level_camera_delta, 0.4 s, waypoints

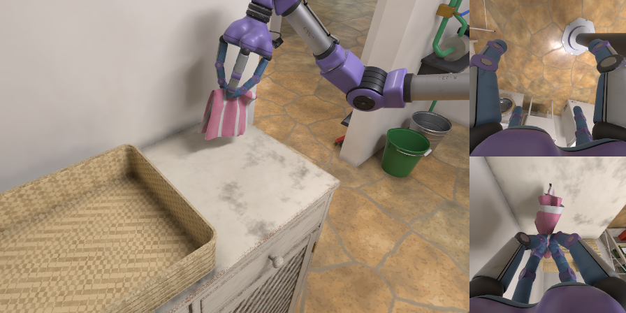R 9 438 795, -31 92 -25, -6 -28 -96, 2, tips 0 -11 179, 12 3 179, 2 10 180, -11 -3 180. L 536 323 -2, 0 100 0, -22 0 98, 195, tips 0 110 179, 110 0 179, 0 -110 179, -110 0 179. Camera 1632, 3 64 77, 100 -4 0

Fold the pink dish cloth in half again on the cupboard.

R524496467500500499498t500531476i454497460m498453458r546504459
